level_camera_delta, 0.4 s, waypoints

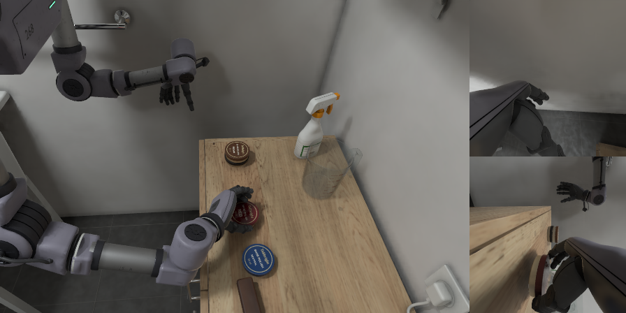R 53 673 426, 76 60 24, -22 -11 97, 66, tips 15 8 125, 25 94 125, 5 83 125, -14 84 122, -36 84 109. L -161 673 886, 15 96 -24, 63 -28 -72, 96, tips 15 12 123, 26 -105 124, 5 -106 125, -16 -106 122, -40 -102 103. Camera 712, 3 73 68, 100 -4 0

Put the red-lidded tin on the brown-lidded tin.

R496456565500489501485t501513500i499488501m500499500r500498500l500499500 L500500500
